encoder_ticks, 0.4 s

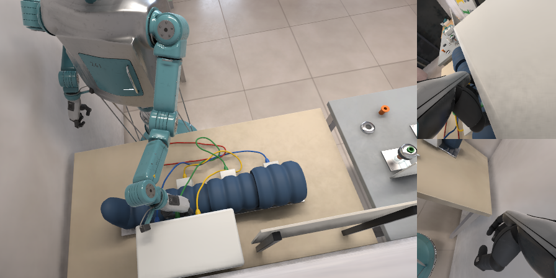R joints -42 21 -12 139 -10 -68 36, 184 -232 871, -17 3 -99, 97 -17 -17, 16, tips 17 25 106, 17 69 108, 7 44 74. L joints 45 -1 8 70 -34 -112 100, 536 340 991, 18 -15 -97, 41 -89 21, 4, tips 20 -33 106, 21 -59 108, 6 -45 63. Torso joints 429. Base. Camera 665 547 1928, -41 -16 -90, -22 97 -7
1566,2285,1913,3625,1934,1279,2462,16,17,25,106,17,69,108,7,44,74,2563,2033,2140,2839,1660,775,3180,4,20,-33,106,21,-59,108,6,-45,63,429,0,0,2048

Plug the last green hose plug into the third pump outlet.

1568,2284,1912,3624,1934,1278,2461,16,16,25,106,17,69,108,7,44,74,2576,2034,2141,2820,1661,779,3183,0,24,-46,100,21,-45,101,7,-45,63,429,0,0,2048
